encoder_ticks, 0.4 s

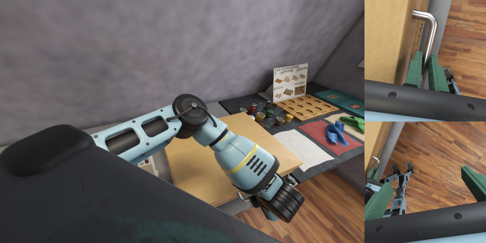R joints -15 127 26 94 124 -87 19, 411 -434 1237, 0 0 -100, 0 -100 0, 110. L joints 95 -16 -115 88 64 -69 68, 347 -159 909, 36 -8 -93, -69 -70 -20, 12. Torso joints 517. Base. Head 26 43. Camera 88 36 1447, 66 32 -68, 43 -90 0
1882,3497,2345,3115,3460,1058,2259,110,3123,1869,742,3054,2780,1266,2818,12,517,0,0,2048,2341,2538

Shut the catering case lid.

1884,3496,2344,3117,3460,1058,2260,110,3121,1868,742,3053,2779,1266,2818,0,517,0,0,2048,2340,2538
